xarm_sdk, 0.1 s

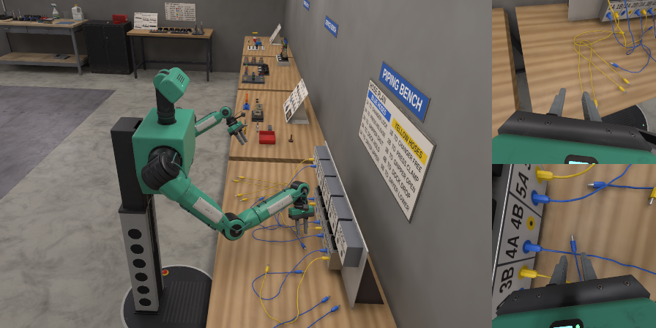R 674 -83 69, 11 -36 -93, -95 -31 1, 27. L 383 554 219, 55 -27 -79, -44 -90 0, 33. Base. Camera 387 -1402 1184, 1 87 -50, 100 1 3
right.set_servo_cartesian([674.4, -83.2, 68.7, 179.7, -22.0, -71.7])
right.set_gripper_position(207)
left.set_servo_cartesian([382.7, 554.3, 218.6, 179.7, -38.1, -25.6])
left.set_gripper_position(253)
base.move(0.0, 0.0, 0.0)

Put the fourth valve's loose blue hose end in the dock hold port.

right.set_servo_cartesian([670.2, -71.0, 46.8, 179.7, -22.0, -72.0])
left.set_servo_cartesian([382.8, 554.3, 218.6, 179.7, -38.1, -25.6])
base.move(-0.1, 0.0, 0.0)
